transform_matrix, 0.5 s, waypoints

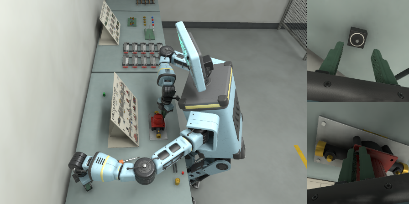R 298 -14 67, 6 12 -99, -81 59 2, 7. L 551 573 64, -1 0 -100, -82 57 1, 50. Base. Camera 88 1047 1260, 18 -69 -70, -95 -30 4
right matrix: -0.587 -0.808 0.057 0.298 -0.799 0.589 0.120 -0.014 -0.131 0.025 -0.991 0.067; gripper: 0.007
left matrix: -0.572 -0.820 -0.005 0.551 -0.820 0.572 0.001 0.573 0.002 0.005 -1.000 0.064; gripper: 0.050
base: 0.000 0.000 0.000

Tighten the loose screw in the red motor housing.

right matrix: -0.985 0.160 0.057 0.298 0.166 0.978 0.123 -0.014 -0.037 0.131 -0.991 0.065; gripper: 0.000
left matrix: -0.572 -0.820 -0.005 0.551 -0.820 0.572 0.001 0.573 0.002 0.005 -1.000 0.065
